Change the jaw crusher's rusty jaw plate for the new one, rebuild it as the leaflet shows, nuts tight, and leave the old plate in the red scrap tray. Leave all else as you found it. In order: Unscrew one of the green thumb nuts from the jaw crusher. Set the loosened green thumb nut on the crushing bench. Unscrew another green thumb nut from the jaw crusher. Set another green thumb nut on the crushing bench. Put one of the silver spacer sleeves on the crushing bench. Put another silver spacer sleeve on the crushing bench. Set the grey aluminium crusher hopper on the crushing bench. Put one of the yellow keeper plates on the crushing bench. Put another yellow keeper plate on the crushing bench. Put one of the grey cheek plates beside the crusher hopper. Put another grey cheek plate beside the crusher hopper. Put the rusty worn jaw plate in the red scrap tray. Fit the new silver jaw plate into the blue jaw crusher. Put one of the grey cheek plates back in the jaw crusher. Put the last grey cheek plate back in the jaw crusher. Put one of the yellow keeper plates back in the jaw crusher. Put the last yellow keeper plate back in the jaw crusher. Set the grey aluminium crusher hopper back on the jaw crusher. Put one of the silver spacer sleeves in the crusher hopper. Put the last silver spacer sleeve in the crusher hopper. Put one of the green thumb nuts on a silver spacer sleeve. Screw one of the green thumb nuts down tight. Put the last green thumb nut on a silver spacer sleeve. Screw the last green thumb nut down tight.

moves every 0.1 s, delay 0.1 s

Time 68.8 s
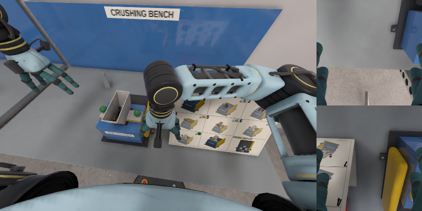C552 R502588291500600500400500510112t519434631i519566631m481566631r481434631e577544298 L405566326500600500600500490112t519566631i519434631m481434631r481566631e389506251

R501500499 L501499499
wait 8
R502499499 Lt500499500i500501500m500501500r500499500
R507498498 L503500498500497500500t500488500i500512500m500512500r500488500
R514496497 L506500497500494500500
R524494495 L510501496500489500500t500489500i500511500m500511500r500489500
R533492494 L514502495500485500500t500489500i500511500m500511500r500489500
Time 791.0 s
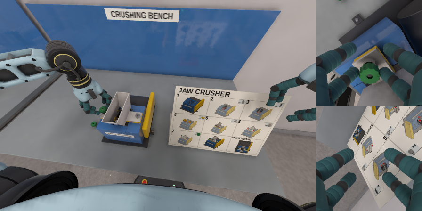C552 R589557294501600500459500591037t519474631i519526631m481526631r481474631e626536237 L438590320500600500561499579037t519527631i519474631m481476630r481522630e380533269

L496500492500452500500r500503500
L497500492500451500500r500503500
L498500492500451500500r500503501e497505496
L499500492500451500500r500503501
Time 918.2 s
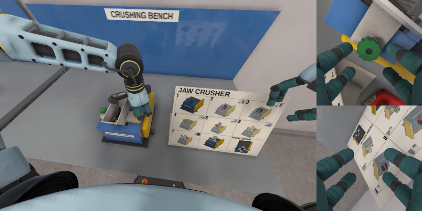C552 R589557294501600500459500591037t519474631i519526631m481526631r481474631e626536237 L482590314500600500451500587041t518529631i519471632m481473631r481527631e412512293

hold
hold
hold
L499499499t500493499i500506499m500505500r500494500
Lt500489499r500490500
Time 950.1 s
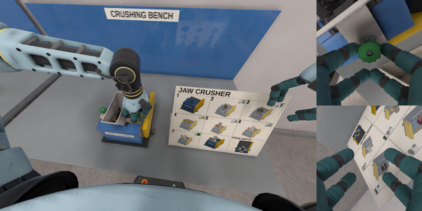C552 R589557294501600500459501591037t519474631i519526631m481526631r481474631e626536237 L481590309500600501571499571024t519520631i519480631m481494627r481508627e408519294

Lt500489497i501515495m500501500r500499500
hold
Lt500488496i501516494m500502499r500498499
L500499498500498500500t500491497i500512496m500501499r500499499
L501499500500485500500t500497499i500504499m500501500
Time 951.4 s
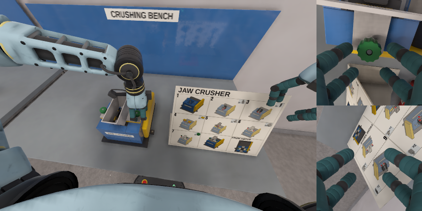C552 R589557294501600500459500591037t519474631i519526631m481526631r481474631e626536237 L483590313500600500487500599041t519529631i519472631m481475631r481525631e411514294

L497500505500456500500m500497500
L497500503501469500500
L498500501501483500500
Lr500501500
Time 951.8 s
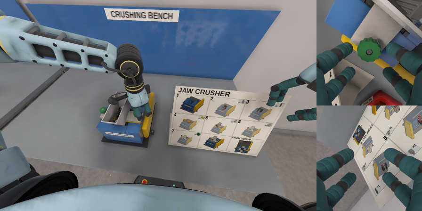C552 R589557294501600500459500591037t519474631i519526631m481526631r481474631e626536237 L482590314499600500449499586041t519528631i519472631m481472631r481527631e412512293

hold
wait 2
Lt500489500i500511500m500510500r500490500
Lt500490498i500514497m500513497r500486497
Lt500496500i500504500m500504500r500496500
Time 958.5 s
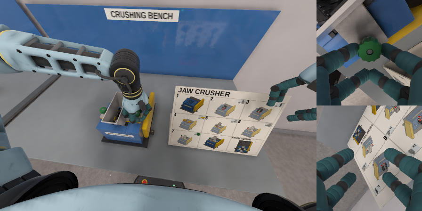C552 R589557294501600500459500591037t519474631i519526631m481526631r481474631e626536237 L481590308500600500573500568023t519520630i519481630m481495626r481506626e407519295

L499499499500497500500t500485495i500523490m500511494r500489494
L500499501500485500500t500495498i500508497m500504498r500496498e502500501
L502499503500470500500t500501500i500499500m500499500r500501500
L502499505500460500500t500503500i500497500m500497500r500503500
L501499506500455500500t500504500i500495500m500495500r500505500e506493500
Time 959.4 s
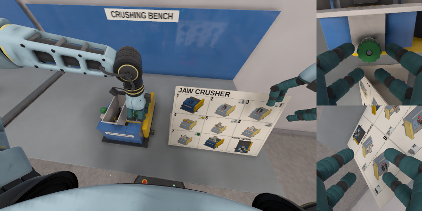C552 R589557294501600500459500591037t519474631i519526631m481526631r481474631e626536237 L482590312500600500508500600041t519529631i519472631m481480629r481520629e411516295

L498500506501453500500t500499500e504493498
L497500505501456500500r500503501
L497499504500468500500
Lm500499500r500502500
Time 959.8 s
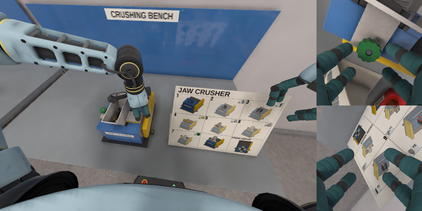C552 R589557294501600500459500591037t519474631i519526631m481526631r481474631e626536237 L482590314500600501457499590040t519528631i519472631m481473631r481527631e412513294

Lr500501500
hold
L499500499
hold
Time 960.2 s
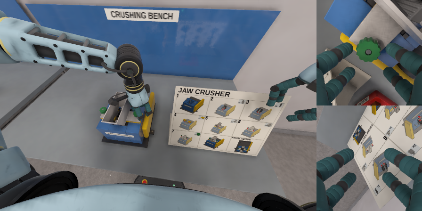C552 R589557294501600500459500591037t519474631i519526631m481526631r481474631e626536237 L482590315500600500448500586040t519528631i519472631m481472631r481528631e412513294

hold
Lt500494500i500505500m500505500r500494500
Lt500496499i500505499m500505499r500495499
Lt500485496i500522494m500522494r500478493
Lt500495500i500504500m500504500r500495500
Li500497501m500502501r500498501
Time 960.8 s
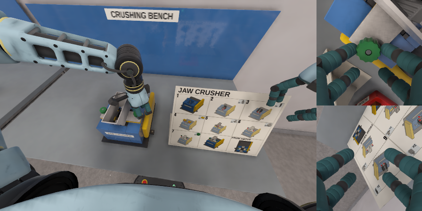C552 R589557294501600500459500591037t519474631i519526631m481526631r481474631e626536237 L482590314500600500448500586024t519520630i519479630m481486628r481514628e412513294

Lt500494499i500512497m500506499r500494499
Lt500481491i500532485m500527486r500473486
Lt500471483i500545470m500540471r500460471
L499500499500502500500t500474486i500541474m500529479r500471479
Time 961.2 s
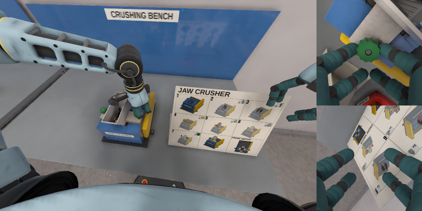C552 R589557294501600500459500591037t519474631i519526631m481526631r481474631e626536237 L482590315500600500448500586022t519518629i519480630m481495625r481505625e412513294

L500499497500515500500t500475488i500539477m500523485r500477485
L501499495501530500500t500477490i500537480m500521488r500479488e498506503
L501499492501541500500t500478491i500536481m500520489r500480489
L501499491500545500500t500479491i500534482m500519489r500482489
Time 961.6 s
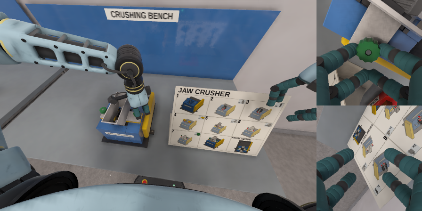C552 R589557294501600500459500591037t519474631i519526631m481526631r481474631e626536237 L482590313500600501473499596022t519518630i519480630m481495626r481505626e411514294

L500499491500546500500t500481492i500532484m500517490r500484490e496509503
L499499491500547500500t500483493i500528487m500514492r500487492
L498499491500547500500t500485494i500525489m500511494r500489494
L497499491500547500500t500486495i500524490m500510495r500491495e494509502
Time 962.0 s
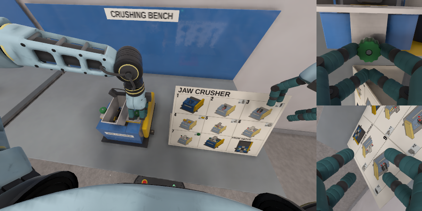C552 R589557294501600500459500591037t519474631i519526631m481526631r481474631e626536237 L483590311500600501526499597022t519518630i519480630m481495626r481505626e410516295

L496499492500547500500i500523491m500509496r500491496
L496499493500544500500i500522492m500508496
L496499495500531500500t500486496i500521492r500492496
L497500497500517500500t500487496m500507496
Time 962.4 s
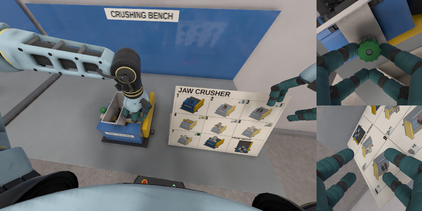C552 R589557294501600500459500591037t519474631i519526631m481526631r481474631e626536237 L481590309500600500569500572023t519519630i519481631m481494627r481506627e408519295

Lt500488496i500519493m500506497r500494497
Lt500489497i500517494m500504498r500496498
Lt500490497i500516495m500503499r500497499
Lt500491497i500515495m500502499r500498499
Li500514495m500501499r500499499
L500500499500497500500t500494499i500510497m500501500r500499500
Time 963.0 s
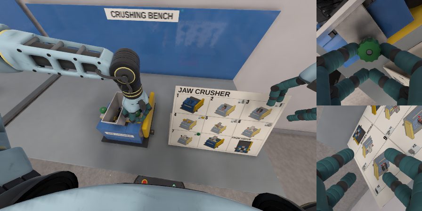C552 R589557294501600500459500591037t519474631i519526631m481526631r481474631e626536237 L481590309500600500573500568023t519519631i519480631m481493627r481507627e408519295

L501500501500485500500t500498500i500503499m500501500r500499500e502501502
L502500503500471500500t500501500i500499500m500499500r500501500
L503500504500460500500t500503500i500497500m500497500r500503500
L502499505500455500500t500505500i500495500m500495500r500505500e506493500
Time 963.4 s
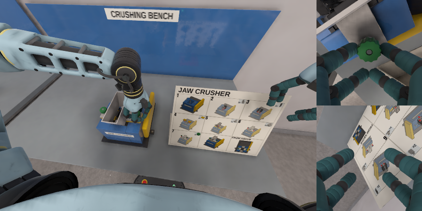C552 R589557294501600500459500591037t519474631i519526631m481526631r481474631e626536237 L482590310500600500553500585027t519521631i519479631m481492627r481508627e409518295

L502499505500453500500t500510500i500490500m500485502r500516502
L501500505500453500500t500507500i500494500m500484503r500516503
L500501506501453500500t500503500i500497500m500486503r500514503e505493499
L499500507501453500500m500491502r500509502
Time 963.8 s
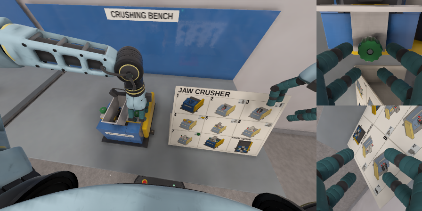C552 R589557294501600500459500591037t519474631i519526631m481526631r481474631e626536237 L483590312500600500501500600042t519529631i519471631m481477630r481523630e411515295

L498500507501453500500
L496499506500456500500
L497499504500469500500e501496498
L498499502500483500500m500499500
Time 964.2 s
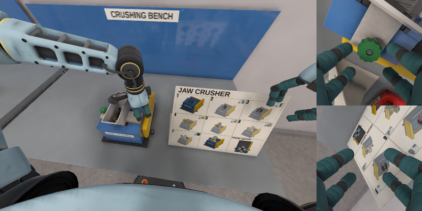C552 R589557294501600500459500591037t519474631i519526631m481526631r481474631e626536237 L482590314499600500453499588041t519528631i519472631m481473631r481527631e412513294

hold
hold
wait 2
Lt500489500i500511500m500510500r500495500
hold
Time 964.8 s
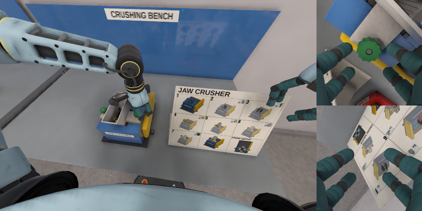C552 R589557294501600500459500591037t519474631i519526631m481526631r481474631e626536237 L482590314499600500448499585041t519528631i519472631m481472631r481527631e412513294

Lt500495500i500505500m500505500r500495500
Lm500504500r500495500
L500500497500508499500r500495500
L501500495500523499500t500498499i500503499m500501500r500499500
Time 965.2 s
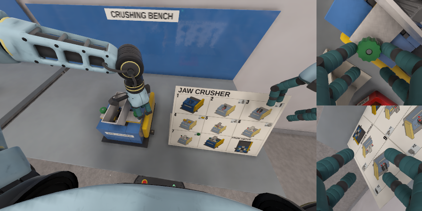C552 R589557294501600500459500591037t519474631i519526631m481526631r481474631e626536237 L482590314499600500449499586029t519522631i519477631m481481631r481521631e412513294

L501500493500536500500t500485495i500522492m500519492r500482493
L501500492500543500500t500473488i500537480m500534480r500466481e497509504
L500500492500546500500t500469484i500543472m500539473r500461474
L499500491500546500500t500473487i500538477m500522485r500477485
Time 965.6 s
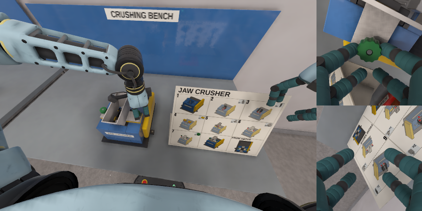C552 R589557294501600500459500591037t519474631i519526631m481526631r481474631e626536237 L483590313500600500486500599022t519519630i519481630m481496625r481506626e411515295

L498500491500547500500t499477490i500533482m500516490r500483490e494509502
L497499490500547500500t499480492i500530485m500513493r500486493
L496499491500547500500t499482493i500527487m500511494r500488494
L495499491500547500500t500483493i500526488m500510495r500490494e492509501
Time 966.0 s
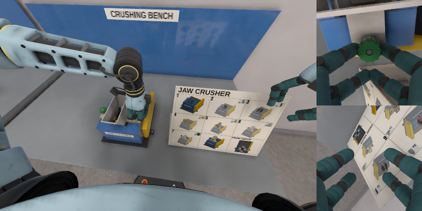C552 R589557294501600500459500591037t519474631i519526631m481526631r481474631e626536237 L482590310500600500539500592022t518519630i519481630m481496625r481507626e409517295

L496499492500538500500t500484494i500524490m500508496r500491496
L497499494500524500500t500485494i500522490m500507496r500492496
Li500522491m500507497r500493497
Lt500485495i500521491m500506497
